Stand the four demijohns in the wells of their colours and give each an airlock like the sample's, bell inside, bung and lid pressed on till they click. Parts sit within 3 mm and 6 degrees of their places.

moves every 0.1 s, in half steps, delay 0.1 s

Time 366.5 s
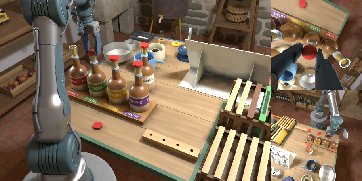C538 R440643510494600504411493545041e438556415

hold
R502500500
R502490500
R500490498
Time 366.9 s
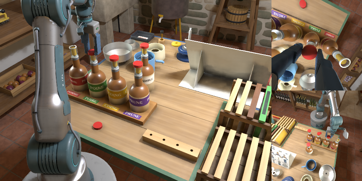C538 R441643510493600503411493545041e438557415

R500490496
hold
hold
R500504498500500500505
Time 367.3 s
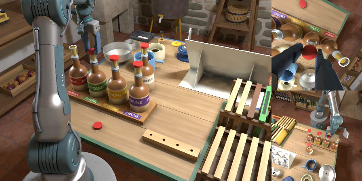C538 R441642510493600504411492545041e438556415

R500508498500500500508
hold
hold
hold
R500500498500500500514
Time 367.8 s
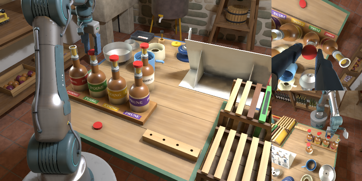C538 R440643510493600504411492545042e438556415

hold
R500498498500500500487
hold
hold
